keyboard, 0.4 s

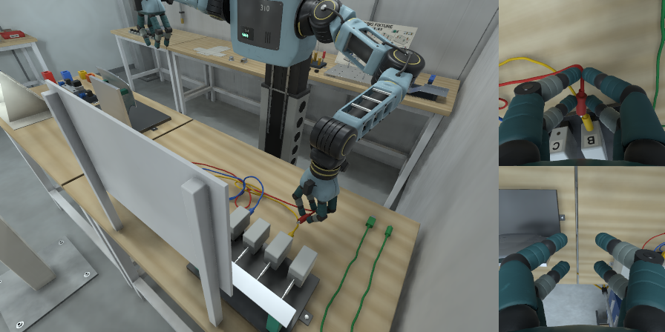R -301 212 896, 0 100 0, 80 0 -60, 29, tips 19 -23 131, 19 22 131, -19 23 131, -19 -23 131. L 166 477 401, 0 100 0, 59 0 -81, 0, tips 19 8 130, 19 -8 130, -19 -12 131, -19 12 131. Base. Camera 1360, 1 64 77, 100 -2 0

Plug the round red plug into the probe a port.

L> d6 f2 s11 q3
